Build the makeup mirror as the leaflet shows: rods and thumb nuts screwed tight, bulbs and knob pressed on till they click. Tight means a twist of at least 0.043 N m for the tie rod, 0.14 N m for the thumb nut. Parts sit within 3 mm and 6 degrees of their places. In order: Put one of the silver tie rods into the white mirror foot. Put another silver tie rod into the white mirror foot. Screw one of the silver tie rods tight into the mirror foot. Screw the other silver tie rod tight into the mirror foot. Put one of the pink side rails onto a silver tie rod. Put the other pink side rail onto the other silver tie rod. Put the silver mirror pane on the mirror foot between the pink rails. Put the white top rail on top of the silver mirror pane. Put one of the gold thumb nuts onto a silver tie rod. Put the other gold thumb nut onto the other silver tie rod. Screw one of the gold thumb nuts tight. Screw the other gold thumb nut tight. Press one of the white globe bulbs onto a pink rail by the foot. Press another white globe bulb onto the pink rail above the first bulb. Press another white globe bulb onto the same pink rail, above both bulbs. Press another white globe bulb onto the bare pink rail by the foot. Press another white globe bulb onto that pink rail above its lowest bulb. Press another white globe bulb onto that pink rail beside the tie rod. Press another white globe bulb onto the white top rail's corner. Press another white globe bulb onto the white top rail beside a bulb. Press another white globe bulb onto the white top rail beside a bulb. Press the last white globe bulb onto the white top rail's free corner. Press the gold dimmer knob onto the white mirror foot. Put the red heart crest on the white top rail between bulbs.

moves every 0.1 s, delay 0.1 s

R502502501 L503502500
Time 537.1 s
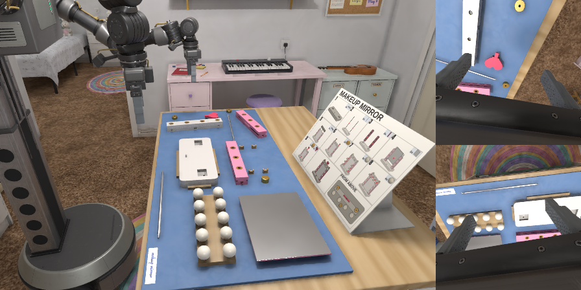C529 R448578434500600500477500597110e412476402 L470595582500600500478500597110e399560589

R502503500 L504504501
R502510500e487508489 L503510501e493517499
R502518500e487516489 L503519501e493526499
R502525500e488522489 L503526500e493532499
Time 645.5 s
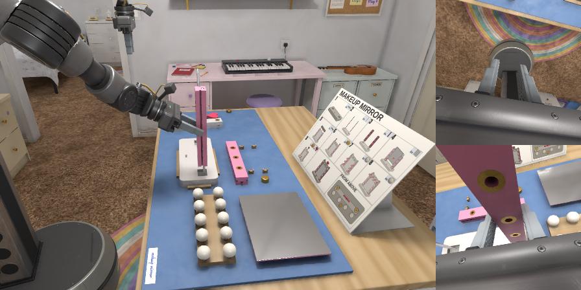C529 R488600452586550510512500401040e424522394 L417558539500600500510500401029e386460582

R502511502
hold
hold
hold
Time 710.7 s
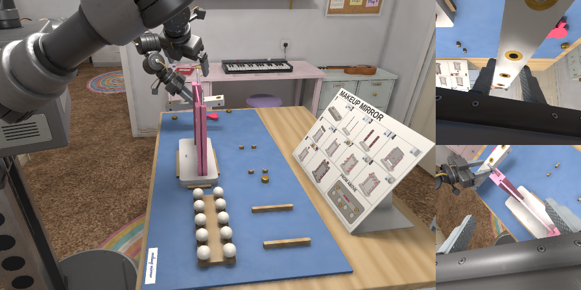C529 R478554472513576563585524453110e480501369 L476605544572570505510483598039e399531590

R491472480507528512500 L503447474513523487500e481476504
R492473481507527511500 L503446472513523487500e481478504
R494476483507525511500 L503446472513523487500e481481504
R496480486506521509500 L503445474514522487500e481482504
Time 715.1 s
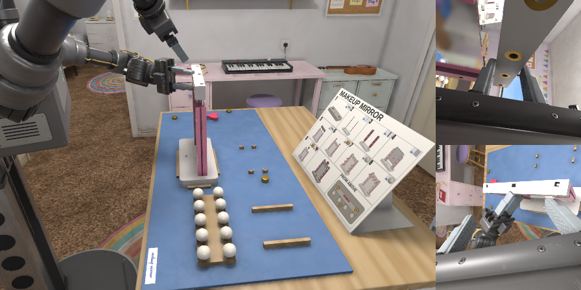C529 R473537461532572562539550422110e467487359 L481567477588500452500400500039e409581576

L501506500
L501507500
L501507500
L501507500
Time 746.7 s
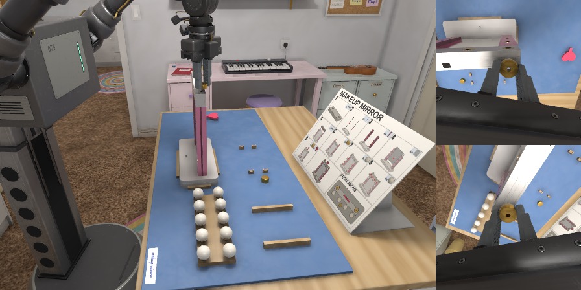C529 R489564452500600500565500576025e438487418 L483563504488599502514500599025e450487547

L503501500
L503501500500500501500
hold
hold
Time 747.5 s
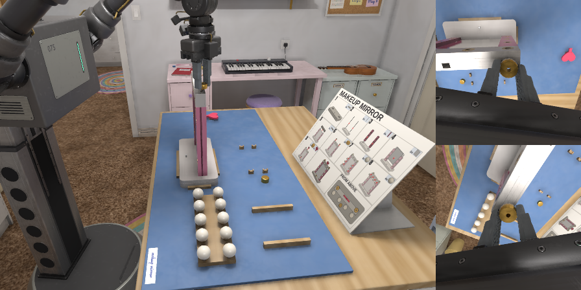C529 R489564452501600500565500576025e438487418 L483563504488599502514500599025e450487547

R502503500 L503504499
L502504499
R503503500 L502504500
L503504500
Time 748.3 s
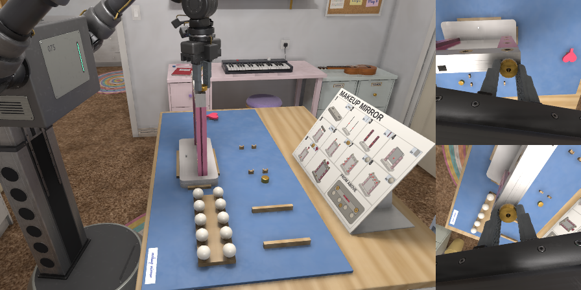C529 R489565452500600500565500576025e438487417 L483566504488599502514500599025e451489548

hold
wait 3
L503499499500500500514
L503499499500500500512
hold
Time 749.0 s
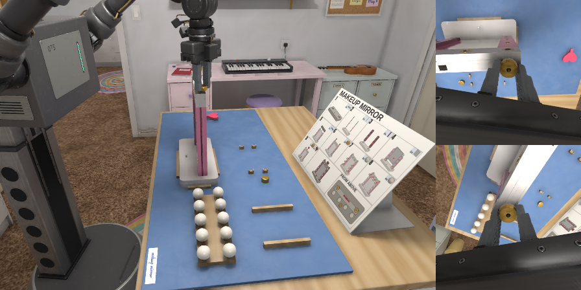C529 R489565452500600500565500576025e438487417 L483565504488599502514500599025e451489548

L502501500500500497500
L501501500499501493500
L501501500498501491500
L501501500498501492500
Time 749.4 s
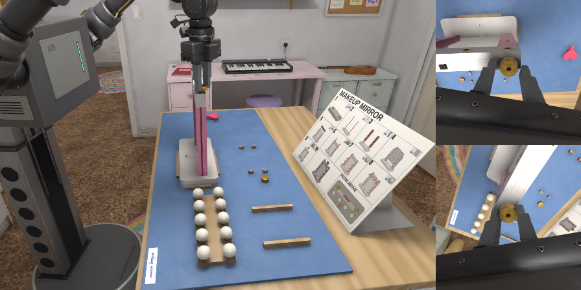C529 R489565452500600500565500576025e438487417 L483565504493600501515500599037e451488550

hold
hold
L503501498500500500500
L502501499500500500463
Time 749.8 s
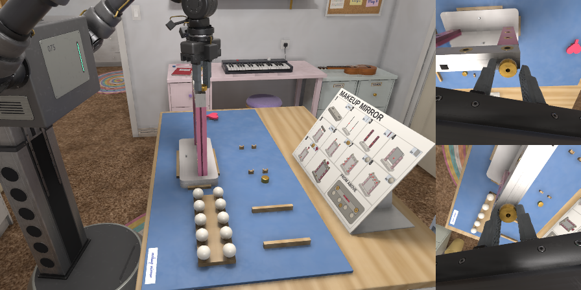C529 R489565452501600500565500576025e438487417 L483565504500600500516500599037e450487554

hold
hold
hold
hold
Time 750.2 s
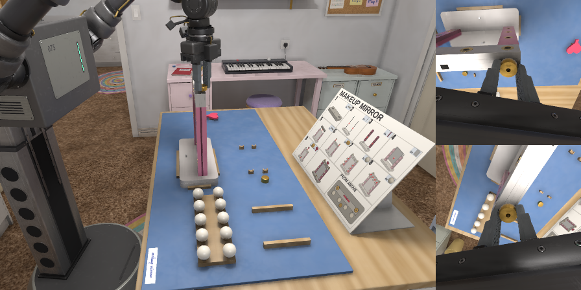C529 R489565452500600500565500576025e438487417 L483565504500600500516500599025e450487555

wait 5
R503501500500513500500 L501501499500513500500
R503501500500528500500 L501501499500528500500
R503501500500543500500 L502501499500543500500e488486504
R503500500500554500500 L502501499500554500500
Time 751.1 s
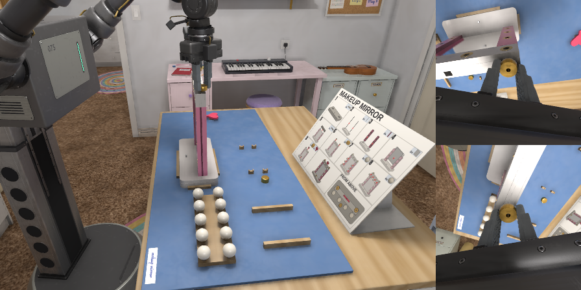C529 R489565452500600500578500563025e439488417 L483565504501600500533500594025e450487554

R503500500500560500500e497497490 L502501499500560500500
R503500500500561500500e493492492 L502501499500561500500
R503501500500561500500e492490493 L501501499500560500500
R503501500500561500500e493491492 L502501499500561500500
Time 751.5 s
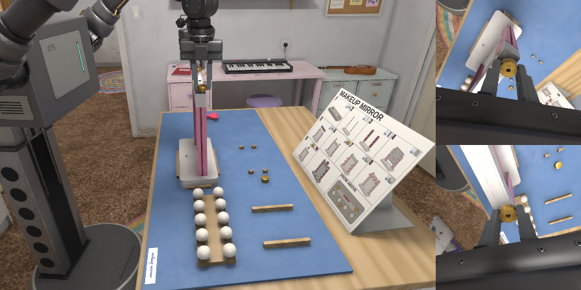C529 R489566452500600500599500487025e441491416 L483565504500600500591500541025e447483553

R503501500500561500500e493491492 L502501499500561500500
R504501500500561500500e492491492 L502501499500561500500e487488504
R504501500500561500500e493493492 L502501499500561500500e492493508
R504501500500560500500e493493491 L503501499500560500500
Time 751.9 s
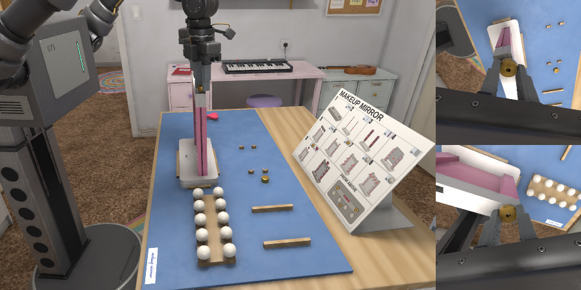C529 R489566452500600500554500416025e440490417 L483565504500600500590500456025e444480550

R504501500500561500500e493491491 L502501499500561500500e493493508
R504501499500562500500e493491492 L502501499500562500500
R504501500499561500500e494492491 L502501499500561500500e493493509
R504501499500561500500e493492491 L502501499500561500500e494494510
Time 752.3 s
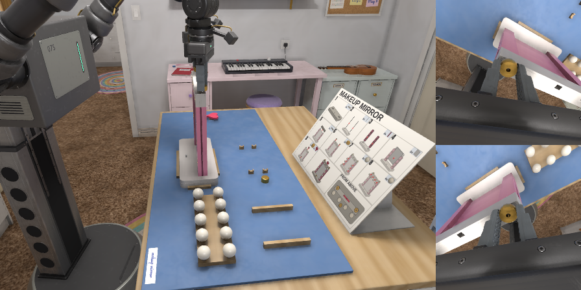C529 R489566452499600500471500404025e441491417 L483565504500600500525500403025e444480550

R503501499500560500500e492491490 L503501499500560500500
R503501499500562500500e493492490 L502501499500561500500e492492508
R503501499500562500500e494492491 L502501499500561500500
R503501499500561500500e493491491 L502501499500561500500e494494510
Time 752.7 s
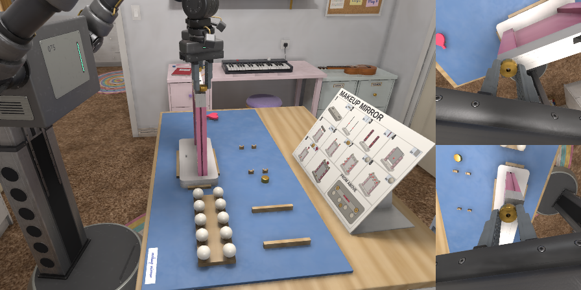C529 R489566452500600500408500460025e441491416 L483565504500600500443500418025e444480550

R502501499500561500500e494492491 L502501499500562500500
R502501499500561500500e493492491 L502501499500562500500e494494509
R503501499500561500500e493491492 L502501499500561500500e494494509
R503501500500561500500e493491492 L502501499500560500500e493493509
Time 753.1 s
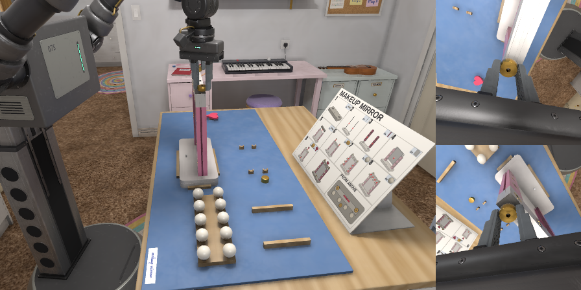C529 R489566452500600501411500545025e441491415 L483565504500600500400500492025e444480550

R502501500500562500500e494492492 L502501499500561500500e493493508
R502501500500559500500 L502501499500559500500
R502501500500549500500e495495491 L502501499500549501500
R503501500500538501515e493491493 L502501499500538500515
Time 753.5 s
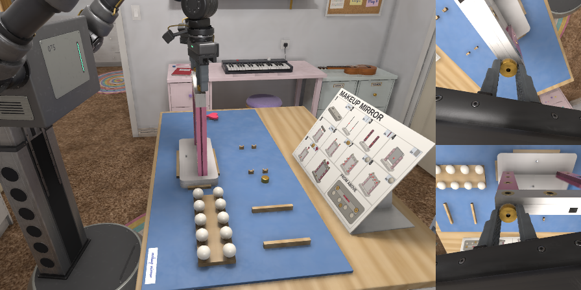C529 R489566452501600500475500597025e441492415 L483565504501600500428500570025e444480550

R502501500500522500500 L501501499500522500500
hold
hold
hold
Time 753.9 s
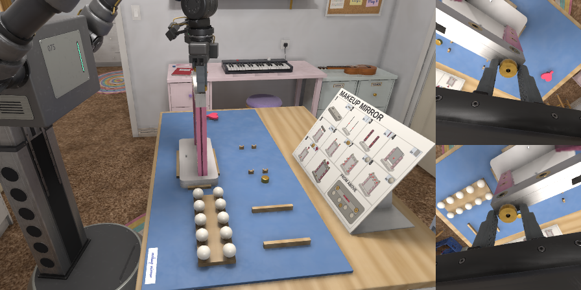C529 R489566452501600500511500599040e441491415 L483565504500600500458500591039e442478549

hold
R503501501500498501500 L503501500500498500500
R503501500500487501500 L502501500500487500500
R503502500500473500500 L502501499500473500500
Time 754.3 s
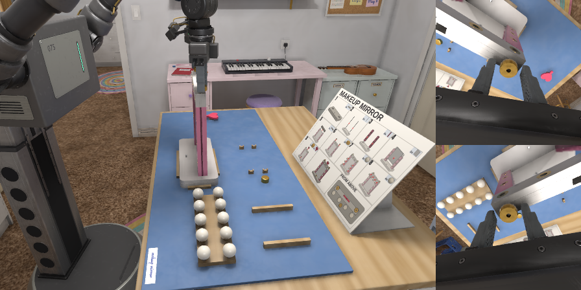C529 R489566452501600500510500599040e441491415 L483565504501600500457500590040e442478549

R502502500500457500500e486484495 L502501499500457501500
R502501500500446501500 L502501499500446501500
R502501500500440501500 L501501500500440500500
R502501501500439500500 L502502501500439500500
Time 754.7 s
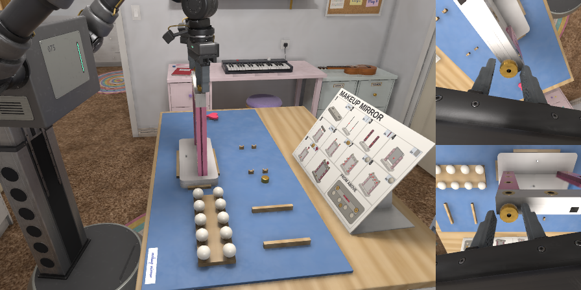C529 R489566452500600500456500590040e439489417 L483565504500600500416500554040e445481551

R502501500500439500500 L502502500500439500500
R503501500500439500500e489487495 L502501499500439500500
R502501500500440500500e492490494 L502501498500439500500
R502501500500440500500e492491493 L502501499500440500500e500500511
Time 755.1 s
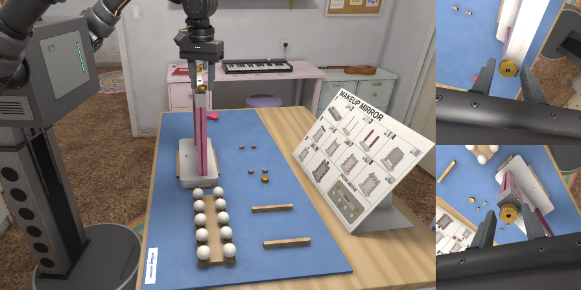C529 R489566452500600500403500524040e437486419 L483565504500600500405500470040e448485553

R502501500500439500500e492490494 L502501499500439500500e496496509
R502502500500440501500e492491494 L502501500500440500500e494494508
R502502500500439501500e493492493 L501502499500439501500e493493507
R503501500500439500500e492491494 L502502499500439501500
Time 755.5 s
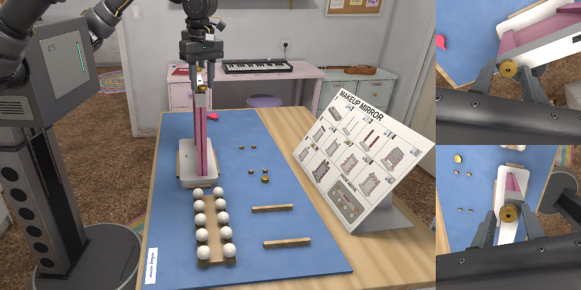C529 R489566452500600500418500442040e437486419 L483565504500600500460500408040e450487554

R504501500500439500500e491490493 L502502499500439500500e494493507
R503501500500439500500e491490493 L502502499500439500500
R502501500500440500500e492491492 L502501499500439500500e493492507
R502501500500439500500e492492492 L502501499500439500500
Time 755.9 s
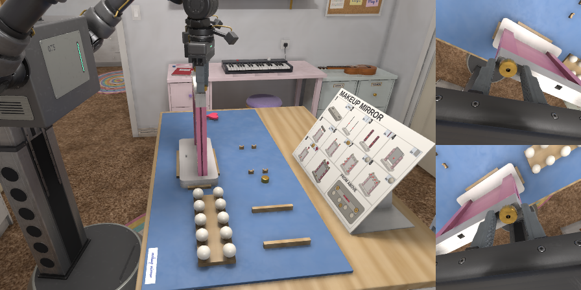C529 R489566452500600500492500400040e437486419 L483565504500600500545500411040e450487554

R503502500500440500500e491490493 L502500500500440500500e492491507
R503502500500439500500e491490493 L502501500500440501500e494493508
R502501500500439501500e492491492 L502501500500439501500e492491507
R502501500500439501500e492491491 L502502499500438500500e495494508
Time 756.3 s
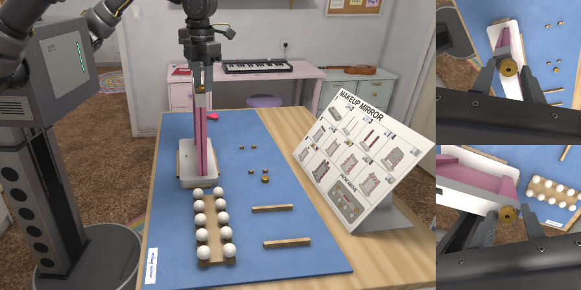C529 R489566452501600499570499429040e437486419 L483565504500600500597500476040e450487554

R502501500500439500500e491490492 L502501499500439500500e493492508
R502501500500439500500e491490492 L502501499500439500500
R502501500500439500500e492491491 L502501500500439500500e494493508
R502501500500441501460 L503501500499441500460e494493509
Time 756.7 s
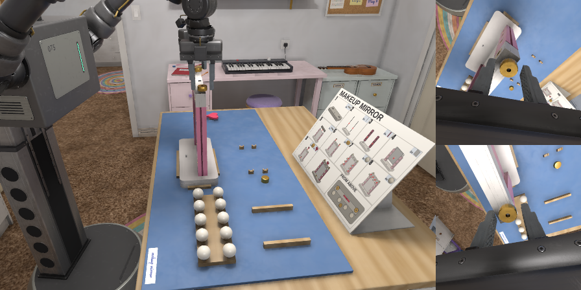C529 R489566452501600500600499508040e436485419 L483565504500600500581500559040e450487554

R502502500500450501500 L502501500499450501500
R502501500500462500500 L502501499500462501500
R503501500500479500500 L502501499500479500500
R502501500 L502501499500491500500
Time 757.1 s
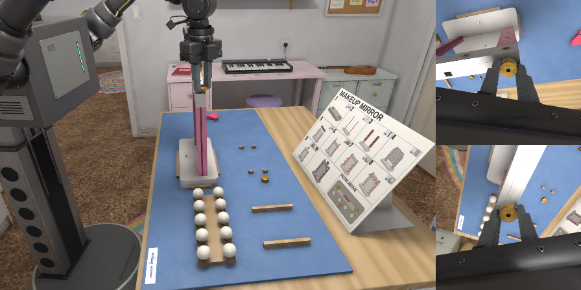C529 R489566452501600500570500571026e435484420 L483565504500600500523500597025e451488555

hold
hold
hold
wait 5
R502500499
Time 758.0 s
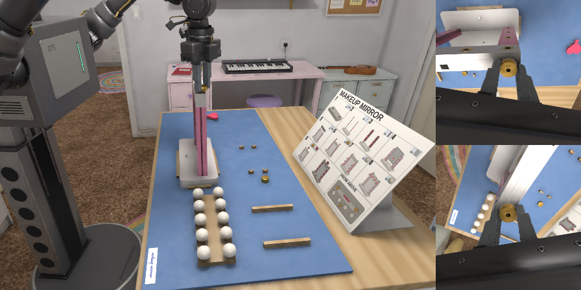C529 R489566452501600500565500576025e435483420 L483565504500600500515500599025e451489555

hold
hold
R502501500500513500500 L502501499500514500500
R502501500500528500500 L502501499500529500500e490488505
R502501500500543500500 L502501499500543500500
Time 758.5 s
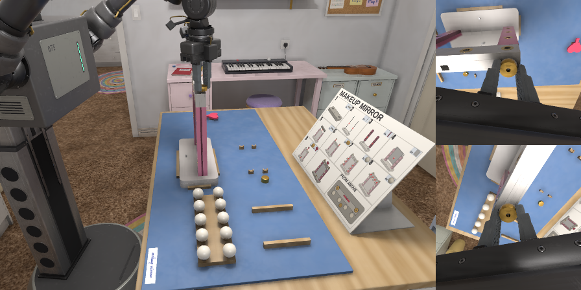C529 R489566452501600500570499572025e435484420 L483565504500600500522500598025e451489555

R502501500500554500500 L501501499500554500500
R502501500500560500500 L502502499500560500500e485483503
R502501500500561500500 L502502499500561500500
R503500500501561500500 L502502499500560500500
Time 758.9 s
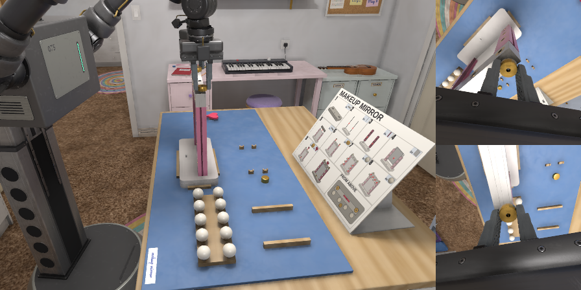C529 R489566452501600499600500508025e438487418 L483565504500600500581500559025e448485554

R503500500500560500500e499500488 L502502499500560500500e484483502
R503500501500560500500e496496491 L502502499500560500500
R503500500500560500500e493492492 L501502499500560500500
R503500500500561500500e492490492 L502502499500561500500e490490506
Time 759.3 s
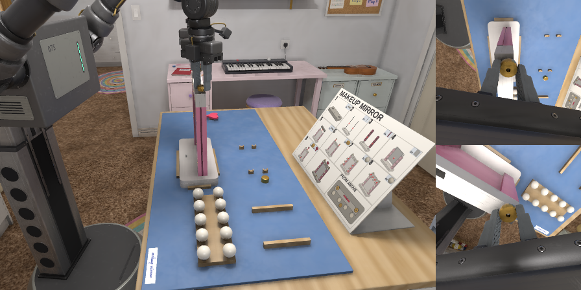C529 R489566452500600499571500430025e441491416 L483565504500600500597500477025e445481551

R503500500500561500500e493491491 L502502499500562500500e494494509
R503500500500561500500e493492491 L502502498500561500500
R503500500500561500500e492491492 L501502499500560500500e493494509
R503500500500561500500e492491492 L501502499500560500500
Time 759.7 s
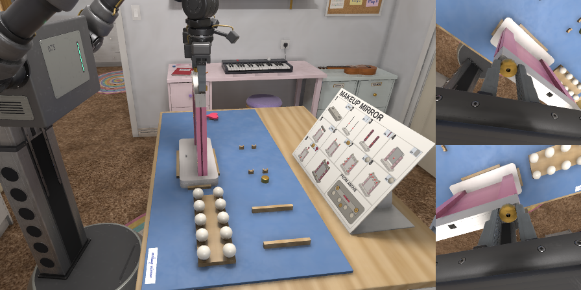C529 R489566452499600500492500400025e441491416 L483565504500600500545500411025e444480550

R504501500500561500500e494492492 L502501499500561500500e494494510
R503501500500561500500e493492492 L501501499500562500500e495494510
R504501500500561500500e493491492 L502502499500562500500
R504501499500561500500e494492491 L502502499500560500500e492492508
